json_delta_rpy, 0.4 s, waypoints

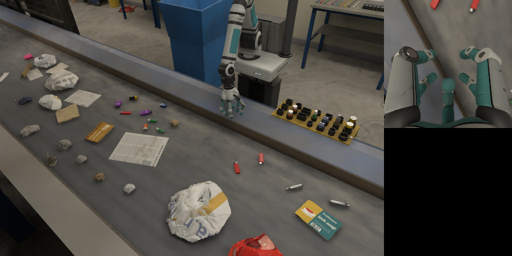R 452 148 186, 11 24 -96, 21 -95 -22, 55, tips 0 -51 146, 48 -16 147, 20 28 147, 13 -17 93, -33 -11 147. Base. Camera 1488 843 1189, -53 -53 -66, -65 76 -8

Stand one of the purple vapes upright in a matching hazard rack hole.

{"arm": {"position": {"x": 40.1, "y": -115.4, "z": -19.1}, "rotation": {"roll": 0.2, "pitch": -0.1, "yaw": -20.5}, "thumb": {"thumb_x": 0.0, "thumb_y": 0.7, "thumb_z": 0.5}, "index": {"index_x": 0.3, "index_y": 0.0, "index_z": 0.0}, "middle": {"middle_x": 0.7, "middle_y": 0.5, "middle_z": 0.2}, "ring": {"ring_x": -0.2, "ring_y": -0.3, "ring_z": 0.4}, "little": {"little_x": -0.1, "little_y": 0.0, "little_z": 0.0}}, "base": {"forward": -0.1, "left": 0.0, "turn_left": 0.0}}
